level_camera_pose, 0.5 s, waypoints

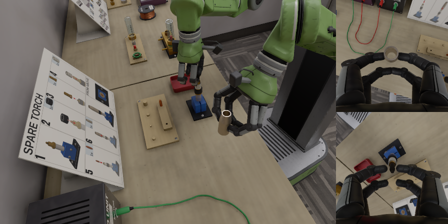R 18 497 566, 0 100 0, -31 0 -95, 16, tips 18 -16 130, 18 16 130, -18 16 131, -18 -16 130. L 88 445 329, -49 83 -27, -48 0 88, 20, tips 19 17 131, 18 -20 131, -18 -5 131, -18 5 131. Base. Camera 640, -9 75 65, 99 12 0
R504624391500600500469500405016t500500500i500500500m500500500r500500500 L522611332451583473452500588020t500500500i500500500m500500500r500500500 B500500500

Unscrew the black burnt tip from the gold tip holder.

R508624394500600500403500476017i500500501r500501500 L522611332451583473452500588005t500492495i499512495m500512493r500488493
